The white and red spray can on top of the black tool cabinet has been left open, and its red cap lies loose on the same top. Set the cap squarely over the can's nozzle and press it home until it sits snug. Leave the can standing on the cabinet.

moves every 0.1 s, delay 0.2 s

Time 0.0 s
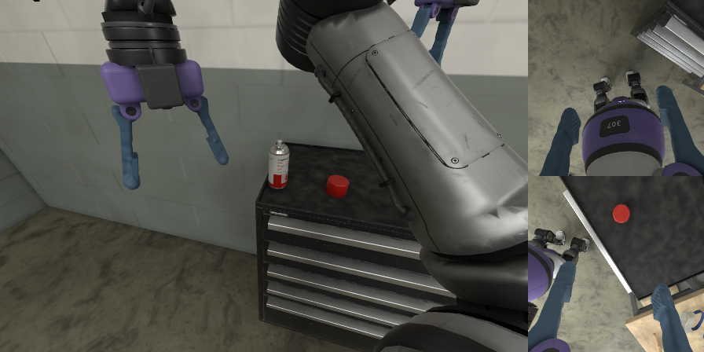C534 R574511356500600500586500550100e516491314 L472536307500600500586500550100e411494256

hold
R498511504e496499496
R494528510e492497491
R491541513e488503493
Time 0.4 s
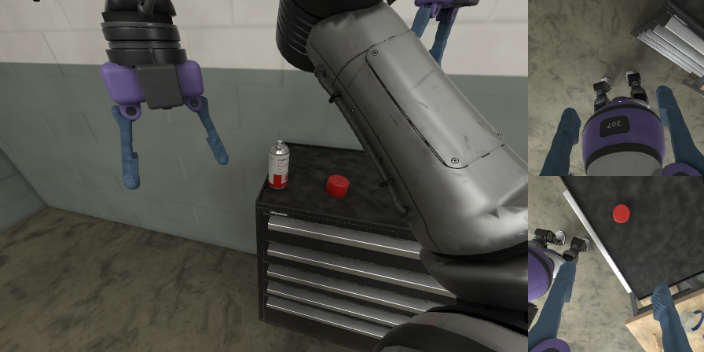C534 R574511357500600500587500550100e516491314 L472536307500600500586500550100e411494256

R489547514e486513501
R489549516e486520507
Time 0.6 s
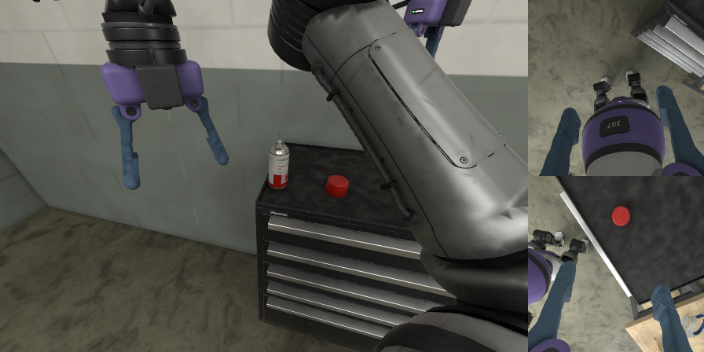C534 R572519359500600500586500550100e514490312 L472536307500600500586500550100e411494256

R489548517e487523509
R489549516e488523509
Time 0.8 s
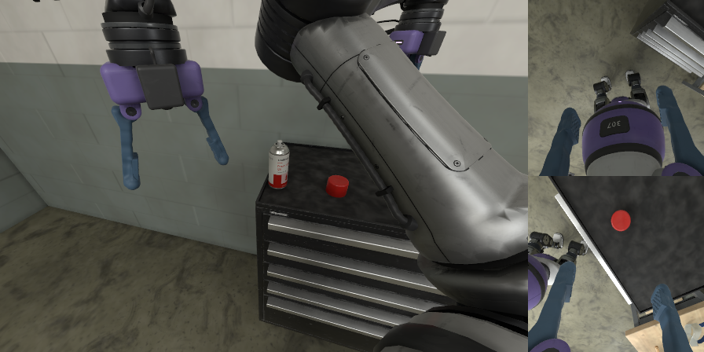C534 R570530362500600500587500550100e511493312 L472536307500600500586500550100e411494256

R490549515e490523509
R490549515e491523508
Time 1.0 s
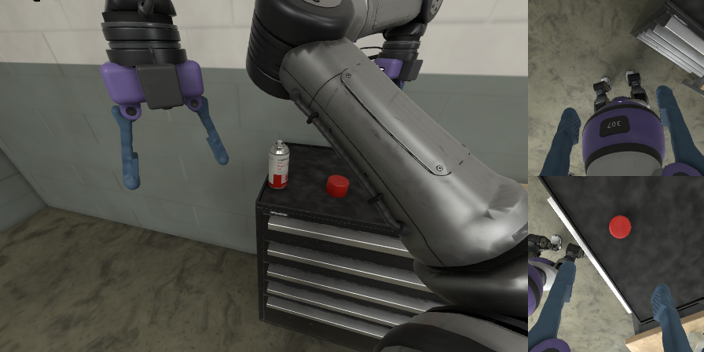C534 R567541366500600500587500550100e508498314 L472536307500600500586500550100e411494256

R490549515
R491548514
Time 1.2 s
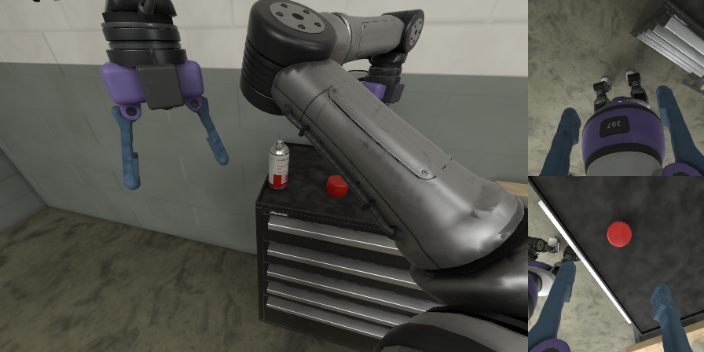C534 R565552370500600500587500550100e506503316 L472536307500600500586500550100e411494256

R491549512
R492546510
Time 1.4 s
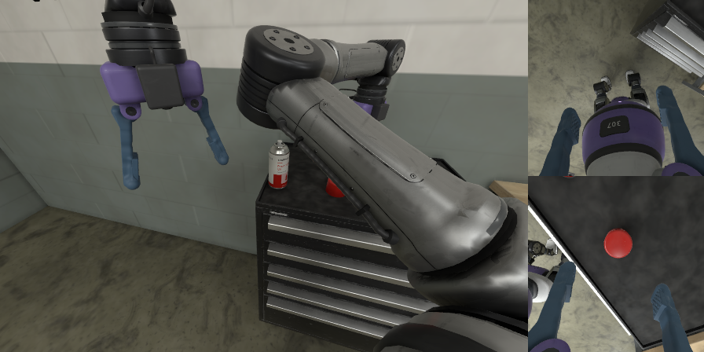C534 R563563373500600500587500550100e505509318 L472536307500600500586500550100e411494256

R494541508
R497527506
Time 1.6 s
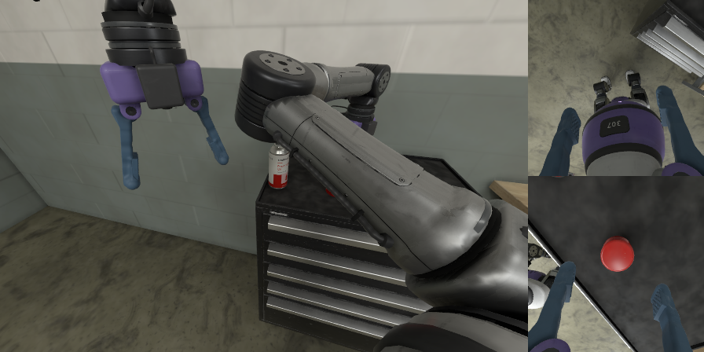C534 R561574376500600500587500550100e503514320 L472536307500600500586500550100e411494256

R499511502
hold
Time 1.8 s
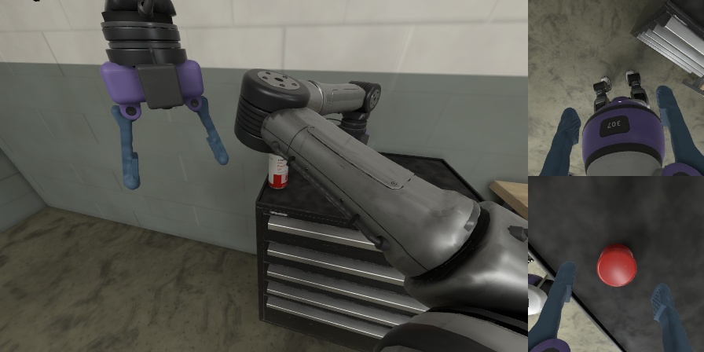C534 R560583377500600500586500550100e503519322 L472536307500600500586500550100e411494256

hold
hold
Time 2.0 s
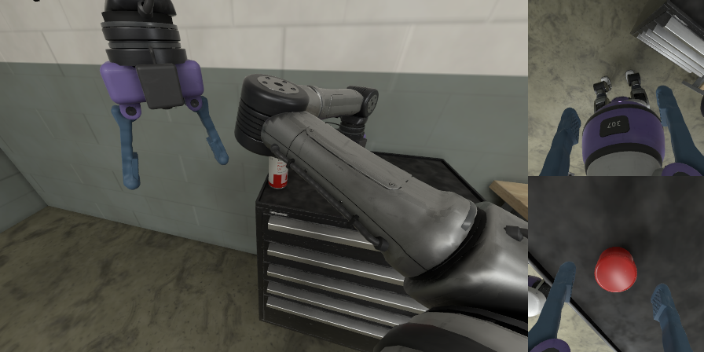C534 R560584377500600500587500550100e502521322 L472536307500600500586500550100e411494256

hold
R500514501e500503501
R499527501500500500486
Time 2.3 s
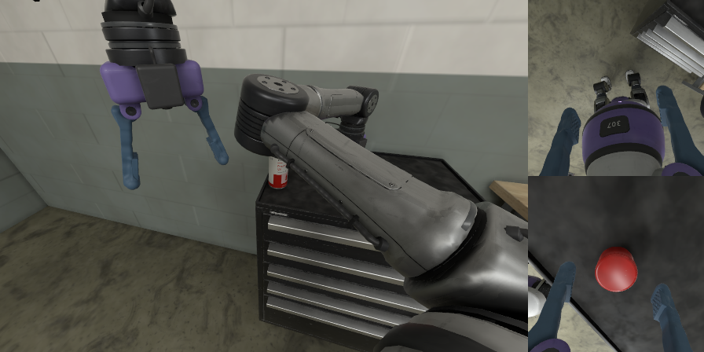C534 R560584377500600500587500550100e502521322 L472536307500600500586500550100e411494256

R500530501
R501526500
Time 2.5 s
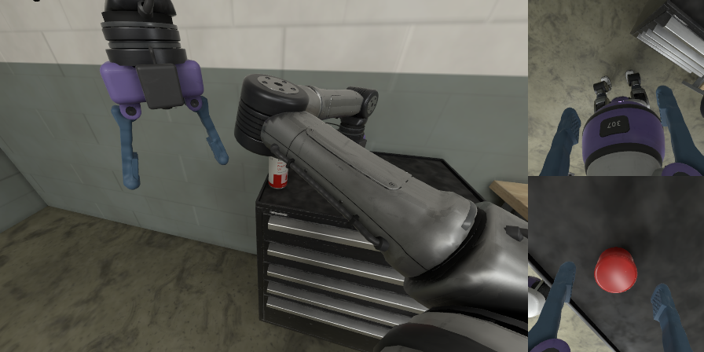C534 R560586378500600500586500550100e503521322 L472536307500600500586500550100e411494256

R500515500
R500505500
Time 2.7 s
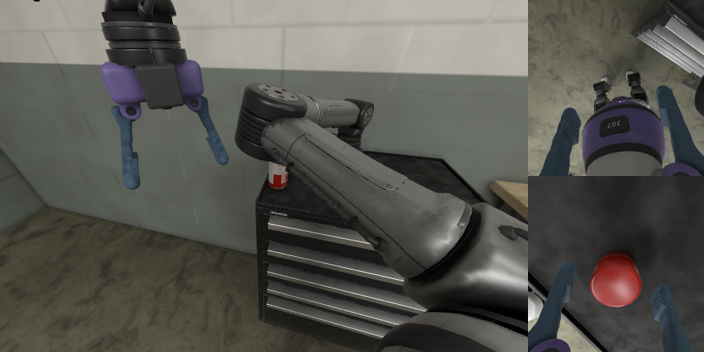C534 R560593378500600500587500550100e503525323 L472536307500600500586500550100e411494256

hold
R500500500500500500460
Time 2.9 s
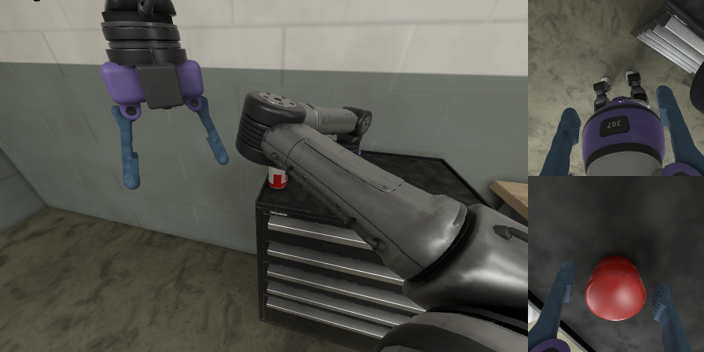C534 R560597378500600500587500550099e502527324 L472536307500600500586500550100e411494256

R500500500500500500460
R500500500500500500460
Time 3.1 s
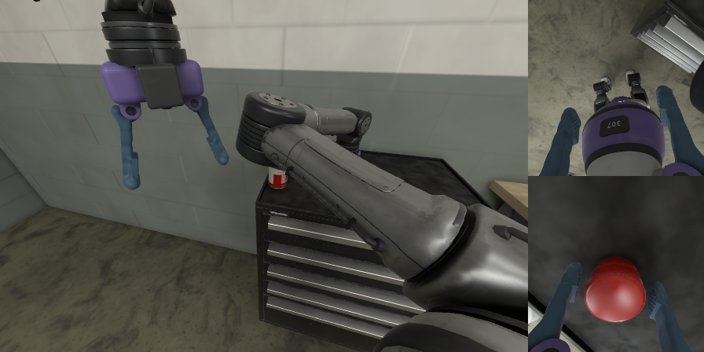C534 R560597378500600500587500550086e503527324 L472536307500600500586500550100e411494256

R500500500500500500490
R500500500500500500490
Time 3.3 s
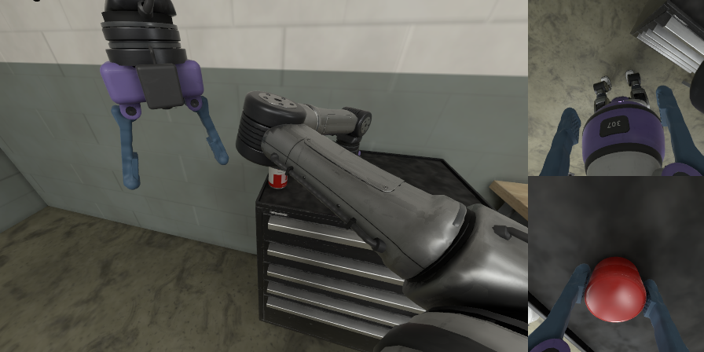C534 R560597378500600500587500550067e503527324 L472536307500600500586500550100e411494256

R500500500500500500490
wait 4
Re502490499
Re507477499
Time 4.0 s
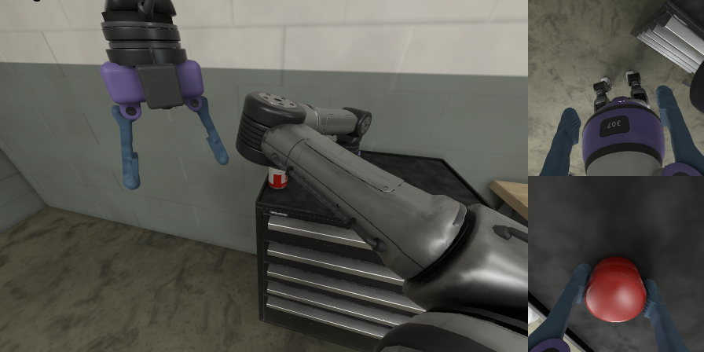C534 R560597378500600500587500550066e503527324 L472536307500600500586500550100e411494256

Re512469499
Re515467499
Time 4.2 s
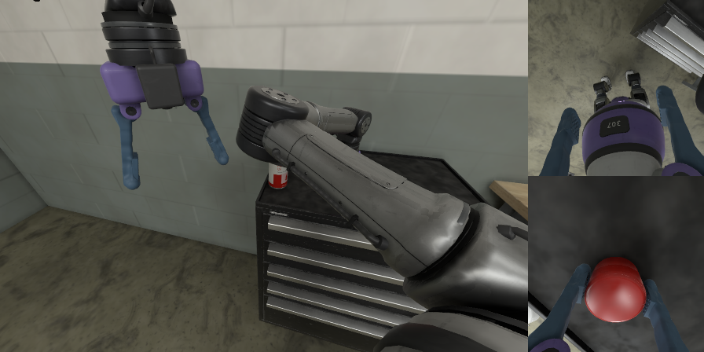C534 R560597378500600500587500550066e503525324 L472536307500600500586500550100e411494256

Re518468499
Re520469499
